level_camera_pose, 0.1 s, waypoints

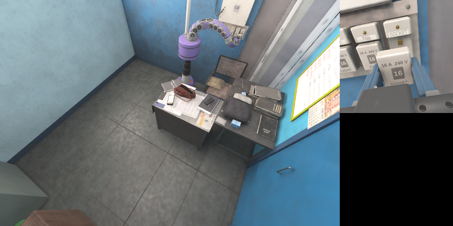R 1004 1134 2098, 50 1 87, 87 0 -50, 51. Base. Camera 1566, -1 83 55, 100 2 0
R751784774550501587587500450051 B500500500

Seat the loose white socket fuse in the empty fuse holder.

R758784781552501585585500448042 B501500500
